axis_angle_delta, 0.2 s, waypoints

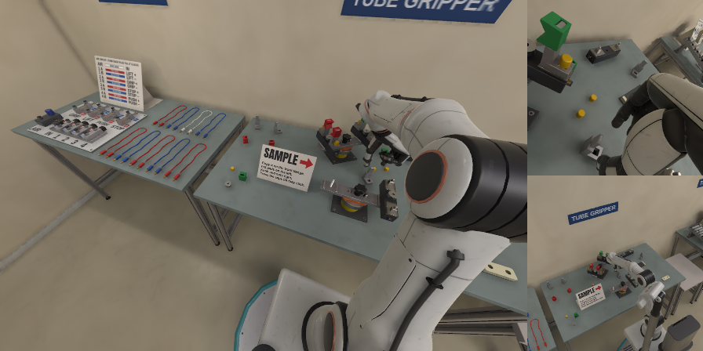R 681 -57 117, -1 0 -100, 44 -90 0, 31, tips 21 30 177, 21 103 178, 9 62 105, -14 57 94, -31 55 85. Base. Camera 14 186 643, 61 25 -76, 38 -93 0

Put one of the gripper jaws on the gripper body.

position: 0.3 -0.1 -0.6; rotation: 0.10 -0.25 0.96 0.3; thumb: -0.1 0.0 0.0; index: 0.0 0.0 0.0; middle: 0.0 0.0 -0.1; little: 0.0 0.0 0.0
base: -0.1 0.0 0.0
